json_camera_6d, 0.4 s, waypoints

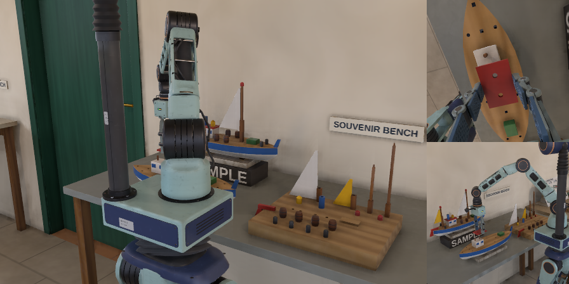R -168 16 1675, 2 97 25, 58 -22 79, 56. Base. Camera 609, -1 -96 -26
{"arm": {"position": [-0.168, 0.016, 1.675], "rotation": [-0.818, -0.133, 0.560, 0.576, -0.217, 0.789], "gripper": 0.056}, "base": [0.000, 0.000, 0.000]}

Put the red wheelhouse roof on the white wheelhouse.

{"arm": {"position": [-0.202, 0.024, 1.688], "rotation": [-0.818, -0.144, 0.557, 0.575, -0.222, 0.787], "gripper": 0.047}, "base": [0.000, 0.000, 0.000]}
